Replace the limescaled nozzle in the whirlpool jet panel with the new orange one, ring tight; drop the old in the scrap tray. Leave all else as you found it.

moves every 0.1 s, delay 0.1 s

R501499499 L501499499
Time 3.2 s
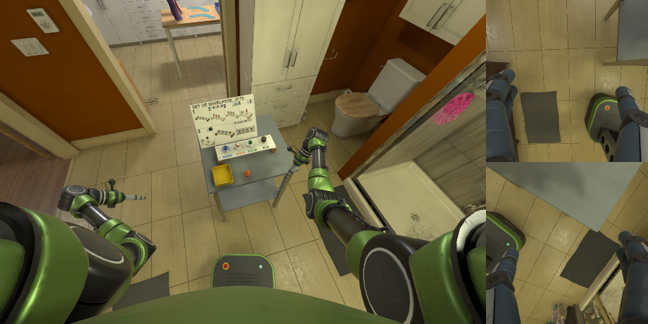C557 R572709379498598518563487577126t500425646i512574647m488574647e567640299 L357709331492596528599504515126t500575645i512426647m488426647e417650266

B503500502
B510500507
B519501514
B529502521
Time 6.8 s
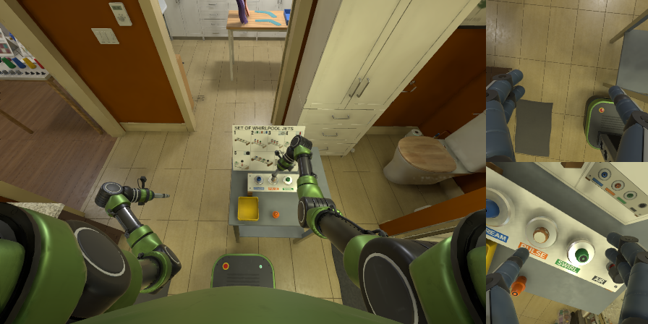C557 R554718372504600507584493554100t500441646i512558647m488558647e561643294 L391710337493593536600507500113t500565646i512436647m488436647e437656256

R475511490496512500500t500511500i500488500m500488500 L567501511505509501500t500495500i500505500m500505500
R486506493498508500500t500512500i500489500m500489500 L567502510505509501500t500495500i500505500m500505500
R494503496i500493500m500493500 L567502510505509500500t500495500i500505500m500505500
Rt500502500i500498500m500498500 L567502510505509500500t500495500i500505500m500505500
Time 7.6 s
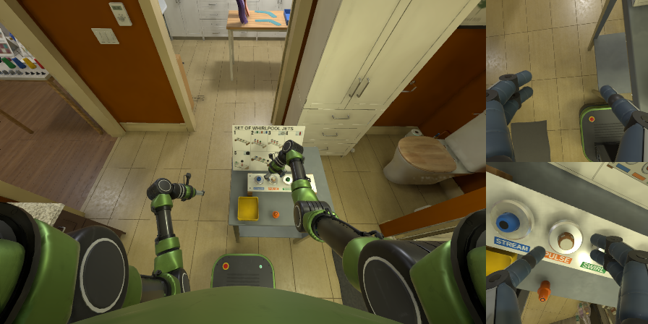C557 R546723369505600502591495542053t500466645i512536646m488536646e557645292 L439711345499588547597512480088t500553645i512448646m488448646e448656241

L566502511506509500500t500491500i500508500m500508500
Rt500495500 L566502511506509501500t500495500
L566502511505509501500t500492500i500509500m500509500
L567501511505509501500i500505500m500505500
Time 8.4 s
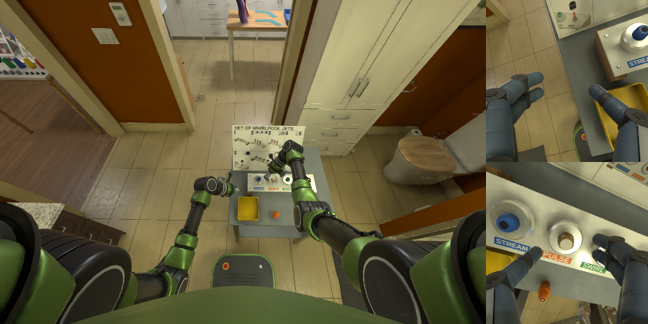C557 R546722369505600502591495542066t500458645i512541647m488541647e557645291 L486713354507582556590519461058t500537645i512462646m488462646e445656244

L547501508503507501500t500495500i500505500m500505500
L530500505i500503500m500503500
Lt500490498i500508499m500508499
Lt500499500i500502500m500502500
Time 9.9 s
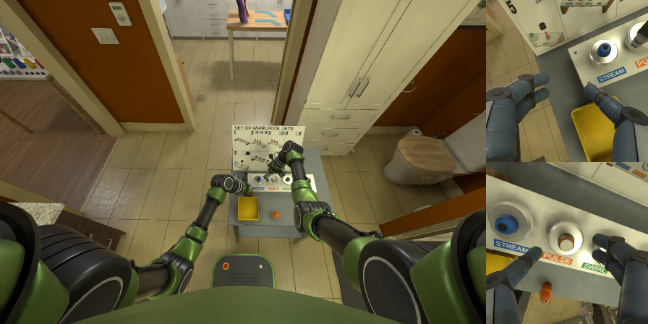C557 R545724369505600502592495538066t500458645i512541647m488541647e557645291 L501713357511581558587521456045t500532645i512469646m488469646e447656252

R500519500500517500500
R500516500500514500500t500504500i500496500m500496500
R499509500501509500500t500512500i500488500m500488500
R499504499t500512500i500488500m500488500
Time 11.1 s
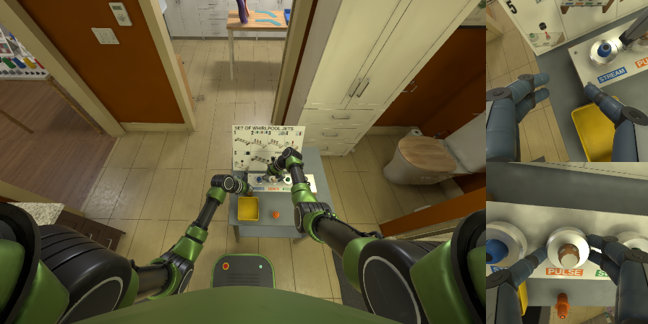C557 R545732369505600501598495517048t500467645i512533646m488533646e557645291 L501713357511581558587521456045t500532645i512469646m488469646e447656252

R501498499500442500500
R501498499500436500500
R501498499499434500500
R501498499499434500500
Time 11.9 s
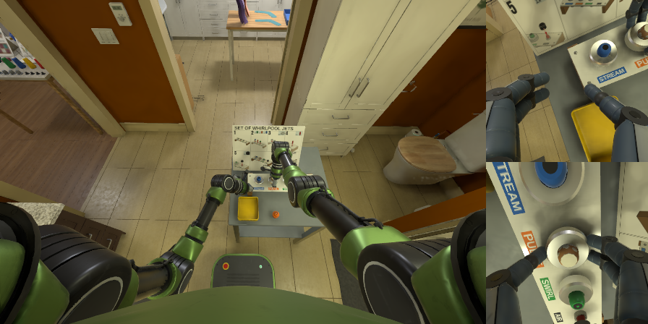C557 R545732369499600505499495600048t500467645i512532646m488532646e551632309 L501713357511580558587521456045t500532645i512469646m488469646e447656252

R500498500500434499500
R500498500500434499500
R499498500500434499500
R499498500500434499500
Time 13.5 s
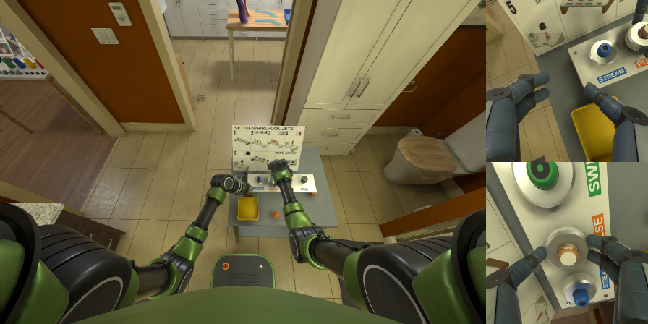C557 R545731369500600494484494401050t500465645i512533647m488533647e553653272 L501713356511581558587521456045t500532645i512469646m488469646e447656252

Rt500498500i500504500m500504500
R500499499t500495500i500506500m500506500
Rt500495501
R500499499500501501500t500497501
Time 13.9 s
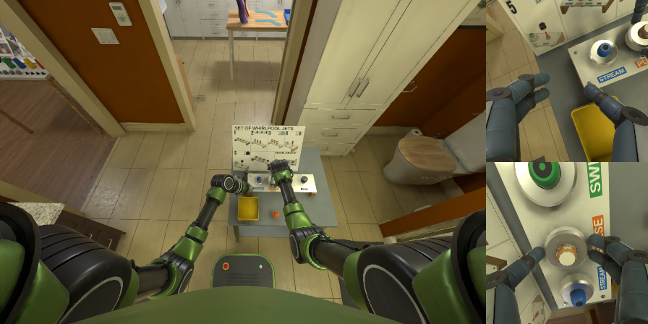C557 R545731370500600495485495401058t500461645i512537647m488537647e553653272 L501713357511581558587521456045t500532645i512469646m488469646e447656252

R500499499500514501500
R500499499500533500500
R500499499500549500500
R500499500500559499500
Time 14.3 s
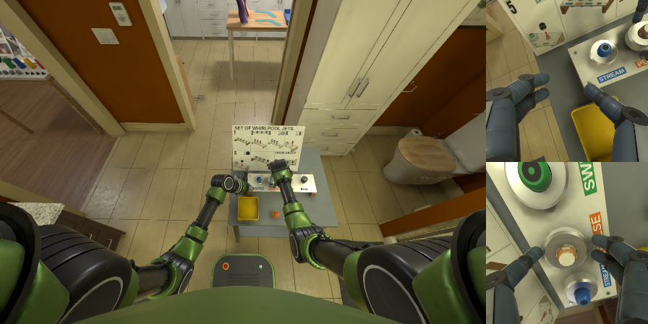C557 R545731369498600494470494405064t500458645i512540646m488540647e552653273 L501713357511581558587521456045t500532645i512469646m488469646e447656252

R500499500501564499500
R500499501501566499500
R500499500500566499500
R500498500500566499500
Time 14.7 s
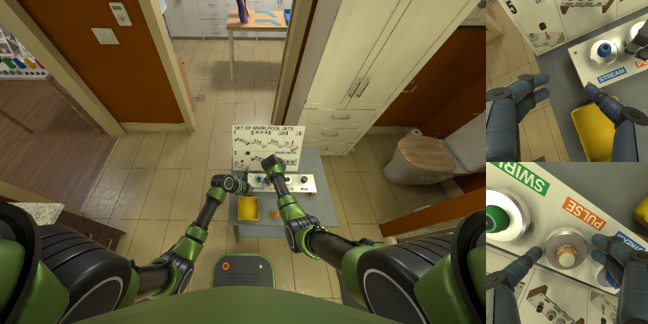C557 R546731369495600498413494451064t500458645i512540646m488540647e549650281 L501713357511581558587521456045t500532645i512469646m488469646e447656252

R499498499499565500500
R500498498499565500500
R500499498499566500500
R500499498499566500500
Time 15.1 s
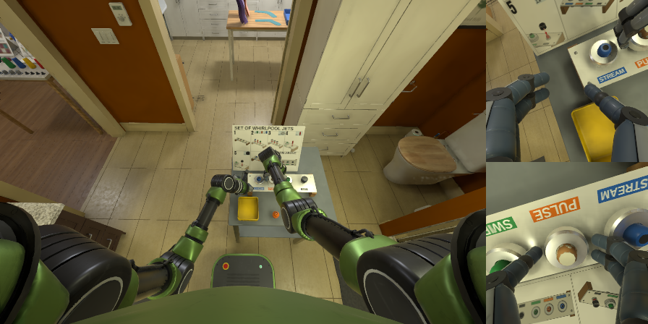C557 R545731370495600502404494529064t500458645i512540646m488540647e547643294 L501713357511581558587521456045t500532645i512469646m488469646e447656252

R500498498499566500500
R500498498499565501500
R500498498499566501500
R500498498500566501500
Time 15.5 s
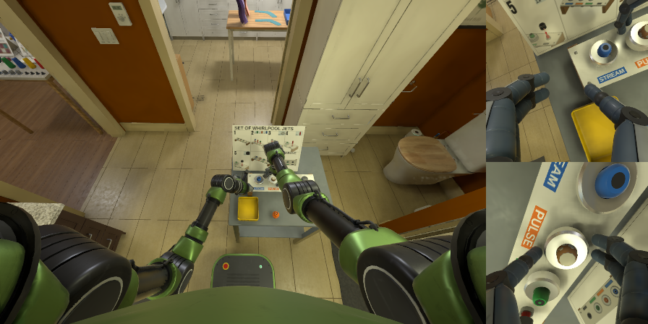C557 R545731369498600505455495589064t500458645i512540646m488540647e548635306 L501713356511581558587521456045t500532645i512469646m488469646e447656252

R500498499500566501500
R500499498500565501500
R500499499500565501500
R500499498500565501500
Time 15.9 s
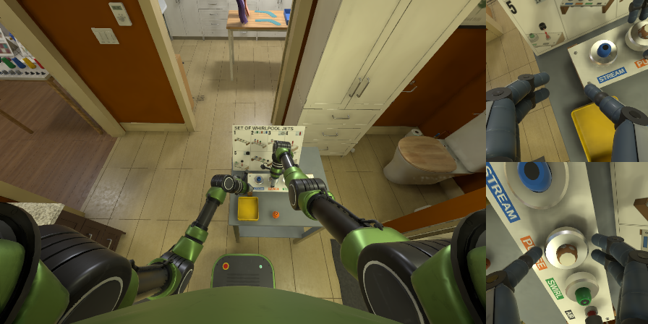C557 R545731369503600505543494590064t500458645i512540646m488540647e554636304 L501713356511581558587521456045t500532645i512469646m488469646e447656252

R500499499500566501500
R499499498501566501500
R500499499501566500500
R500499499501565500500
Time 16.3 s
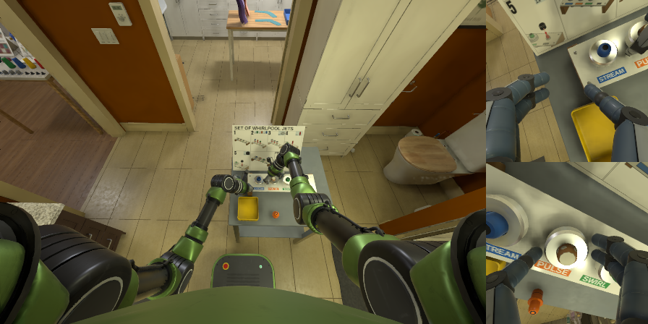C557 R545731369505600502591494540064t500458645i512540646m488540647e557643295 L501713356511581558587521456045t500532645i512469646m488469646e447656252

R500499499501555500500t500508500i500492500m500492500
R499499499501534501500t500512500i500488500m500488500
Rt500512500i500488500m500488500
Rt500503499i500499499m500499499
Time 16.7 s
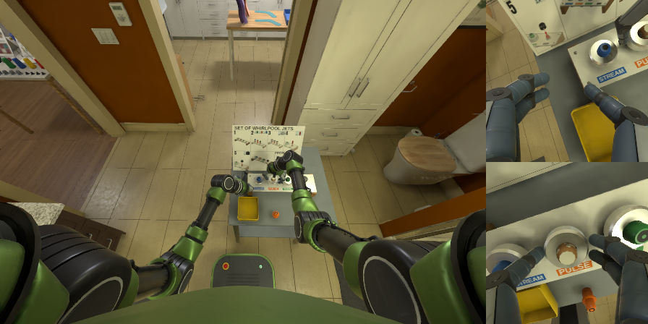C557 R545731369505600498597494475053t500464646i512534647m488534647e557649284 L501713357511580558587521456045t500532645i512469646m488469646e447656252

R500500499501490500500t500515495i500489497m500491497
R500500499501469499500t500527490i500479494m500481494
R501499499500449499500t500531489i500476494m500478494
R501498499500439500500t500532489i500474493m500476494
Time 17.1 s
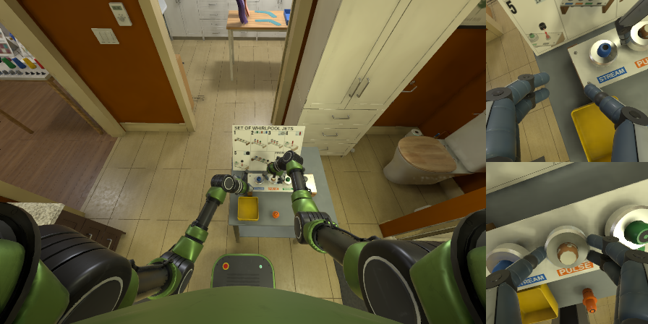C557 R545731369505600499599495485049t500466645i512533646m488532646e557648285 L501713357511581558587521456045t500532645i512469646m488469646e447656252

R501498499500436500500
R501498500499435500500i500474493
R500498500499435500500
R500498500499435500500
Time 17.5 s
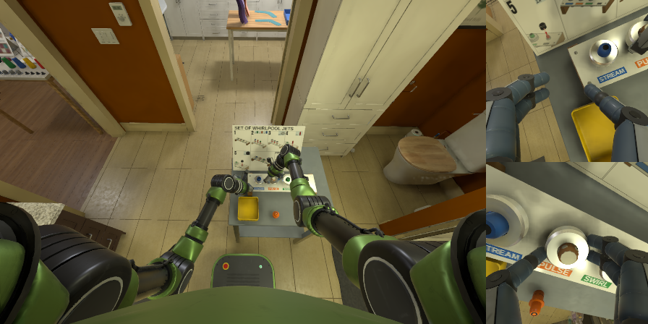C557 R545731369505600504582494557049t500467644i512533646m488532646e557641297 L501713357511580558587521456045t500532645i512469646m488469646e447656252

R500498500499435500500
R500498500499435500500
R500498499500435500500
R499498499500435499500
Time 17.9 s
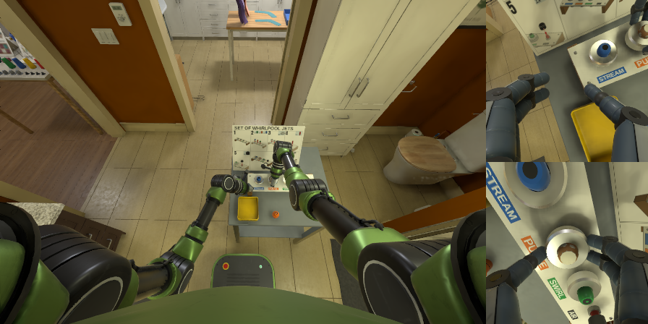C557 R546731370500600505508495600048t500467644i512533646m488532646e551633308 L501713357510580558587521456045t500532645i512469646m488469646e447656252

R499498499500435499500
R499498499500435499500
R499498499500435499500
R499498499500435499500
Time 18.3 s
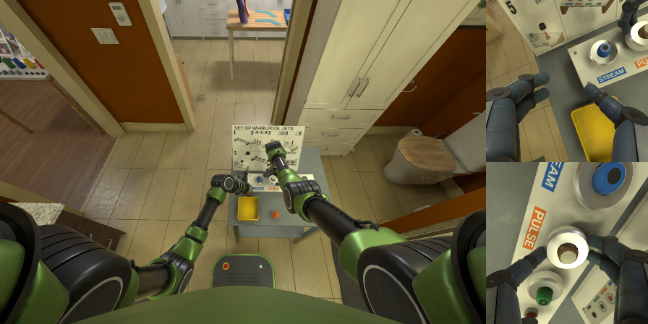C557 R546731369496600504443494582048t500467644i512533646m488532646e548636304 L501713356510581558587521456045t500532645i512469646m488469646e447656252

R499498499500435499500
R499498499500435499500
R498498498501435499500
R499498498501435499500
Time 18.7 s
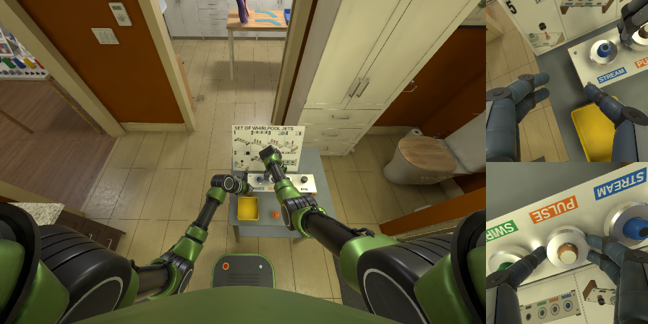C557 R546731370494600500402494517048t500467644i512533646m488532646e547644292 L501713356511581558587521456045t500532645i512469646m488469646e447656252

R499498498501435500500
R499498498501435500500
R499498498501445499500t500518496i500485497m500486497
R499498498501466499500t500502500i500499500m500499500
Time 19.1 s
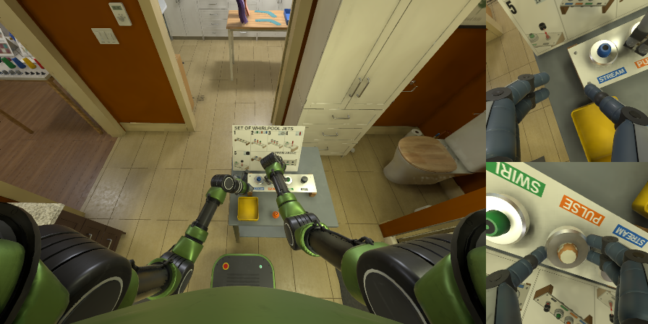C557 R545730370495600496419494442048t500467644i512533646m488532646e549650279 L501713356511581558587521456045t500532645i512469646m488469646e447656252

Rt500499500i500501500m500501500
R500499498t500498500i500503500m500503500
Rt500498500i500504500m500504500
Rt500496500i500505500m500506500
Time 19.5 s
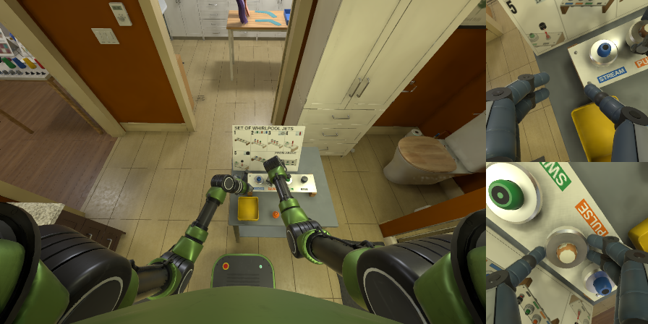C557 R545730370497600495439495421054t500463645i512534646m488534646e551651276 L501713357511581558587521456045t500532645i512469646m488469646e447656252

Rt500495500
Rt500497500i500503500
R500499499500510500500m500502500
R500499499500531500500
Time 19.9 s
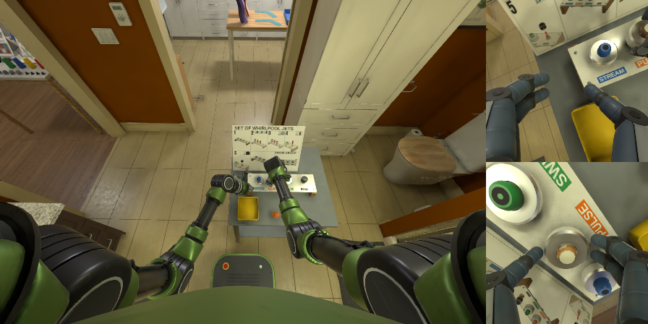C557 R546730370497600495439495421063t500459645i512539646m488539646e551651276 L501713357511581558587521456045t500532645i512469646m488469646e447656252

R500499499501550500500
R500499499501560500500
R500499499500563500500
R500499499499564500500
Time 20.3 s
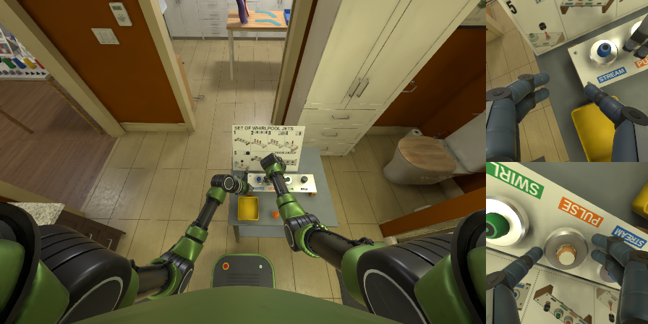C557 R545730369495600498409494459064t500459645i512540646m488540646e549649282 L501713357510580558587521456045t500532645i512469646m488469646e447656252

R500498499499564500500
R500498499499564499500
R500498499499564499500
R501499499499564500500
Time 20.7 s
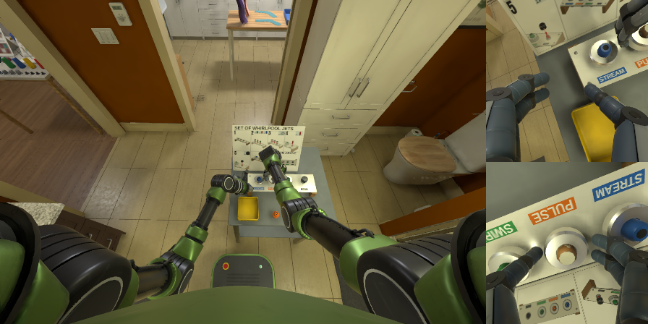C557 R545730369495600503407494536064t500459645i512540646m488540646e547642295 L501713357511581558587521456045t500532645i512469646m488469646e447656252

R501499498499564500500
R500498498500564501500
R500498498500564501500
R500498499500564501500
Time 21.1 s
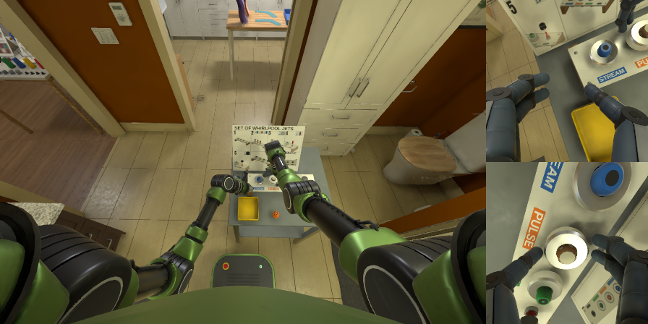C557 R545730369498600505460495591064t500459645i512540646m488540646e549635305 L501713356511581558587521456045t500532645i512469646m488469646e447656252

R500499498499564501500
R500499498500564501500
R500499498500564501500
R500499499500564500500
